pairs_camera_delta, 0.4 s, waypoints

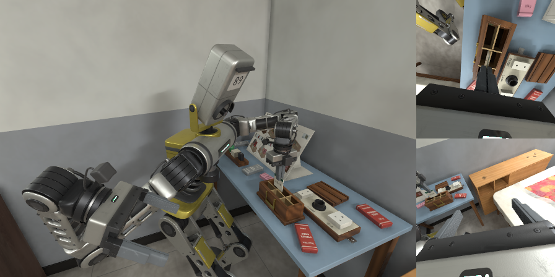R -76 168 359, 91 39 13, 0 32 -95, 110. L 297 160 803, 7 92 38, 95 -18 27, 1. Base. Camera 628, -5 -92 -38

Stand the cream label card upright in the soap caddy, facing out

R: position x=-1 y=+0 z=+0 | L: position x=-27 y=+20 z=+1 rotation rx=+0.0 ry=-0.1 rz=+0.3 grip=-1 | base forward=+1 left=+0 turn_left=+0.0
